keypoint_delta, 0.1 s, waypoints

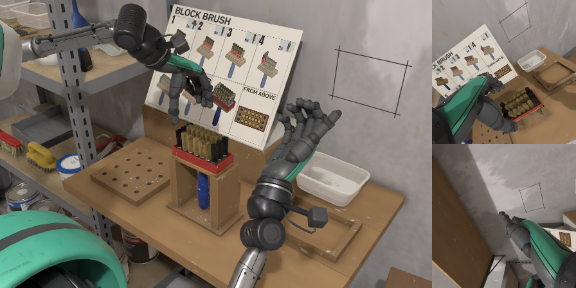R 117 316 644, -20 -86 46, 76 16 63, 0, tips 64 96 79, 23 80 105, 5 84 111, -13 78 106, -32 69 91. L -55 418 808, 9 99 -9, -65 -1 -76, 84, tips 15 2 124, 21 -97 125, 4 -97 125, -13 -98 121, -28 -98 105. Base. Camera 692, -1 53 85, 100 1 0

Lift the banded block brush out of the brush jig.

R491512493529479458527479460t500500501i500500500m500500500r500500500l500500500 L530539485483503510485501520t500501500i500500500m500500500r500500500l500500500 B500500500
